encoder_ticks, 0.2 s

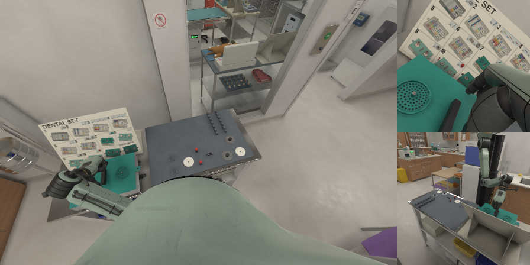R joints -64 16 105 -30 -96 44, 405 455 978, 1 -1 -100, 99 17 1, 79, tips 19 -13 148, 19 119 150, 8 52 89, -14 48 80. Torso joints 730. Base. Camera 102 -7 1699, 57 -6 -82, -11 -99 0
1323,2234,3238,1709,954,2548,79,19,-13,148,19,119,150,8,52,89,-14,48,80,730,0,0,2048

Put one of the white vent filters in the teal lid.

1352,2194,3299,1721,948,2517,68,19,-4,149,19,113,150,8,52,89,-14,48,79,730,0,0,2048
